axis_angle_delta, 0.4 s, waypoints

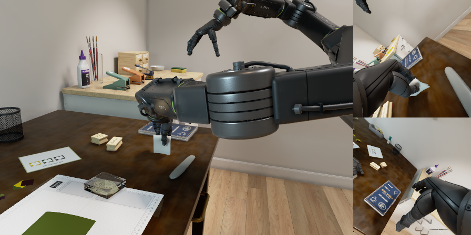R 515 -256 291, 0 0 -100, 100 0 0, 81, tips 13 -10 103, 18 89 104, 3 90 105, -11 90 102, -24 88 86. L 569 -10 52, 7 -17 -98, -10 98 -18, 0, tips 13 -28 104, 21 -38 104, 5 -40 106, -11 -39 103, -23 -73 92. Camera 350 698 349, 24 -92 -29, -96 -27 4

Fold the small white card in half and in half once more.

right position: 0.0 0.0 0.0; rotation: -0.60 -0.80 0.03 0.1
left position: 0.3 -1.1 0.2; rotation: -0.97 -0.06 0.24 17.6; thumb: 0.2 -2.1 -0.8; index: -0.5 0.9 -0.4; middle: -0.1 0.7 -0.4; ring: 0.0 0.0 0.0; little: 0.0 -0.2 -0.1
